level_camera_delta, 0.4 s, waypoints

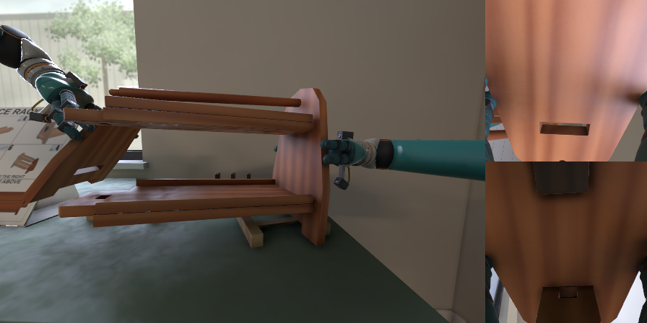R 114 10 331, -96 -5 -27, 27 0 -96, 126, tips 0 -80 143, 12 83 141, -12 77 144. L -284 -27 357, 72 69 8, -10 -1 100, 126, tips 0 80 142, 12 -80 142, -12 -76 145. Base. Head -9 6. Camera 161, 0 10 100, 100 0 0

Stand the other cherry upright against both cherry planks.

R504507502499500500500t500529508i500484506m500471508 L483492466502497479500t500474507i500519506m500525507 B500500500
